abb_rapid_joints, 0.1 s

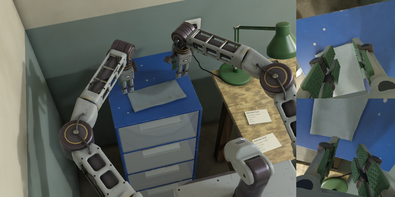R joints 110 5 -117 49 -63 78 -58, 751 -35 314, 14 2 -99, 98 10 14, 36. L joints 102 32 -97 69 94 -87 132, 727 209 314, 13 2 -99, 99 10 13, 36. Torso joints 252. Camera -300 291 1466, 62 -10 -77, -23 -97 -5
T_ROB_R: MoveAbsJ [109.5,5.4,-117.4,48.9,-62.9,77.7,-58.1], vmax, fine, tool0;
T_ROB_R: g_MoveTo 36.1;
T_ROB_L: MoveAbsJ [101.6,31.9,-96.8,68.7,93.8,-87.2,132.0], vmax, fine, tool0;
T_ROB_L: g_MoveTo 36.2;
Set_torso [252.5];

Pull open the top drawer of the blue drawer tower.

T_ROB_R: MoveAbsJ [109.5,5.5,-117.4,49.1,-62.9,77.7,-58.3], vmax, fine, tool0;
T_ROB_L: MoveAbsJ [101.6,32.0,-96.8,68.7,93.8,-87.3,131.9], vmax, fine, tool0;
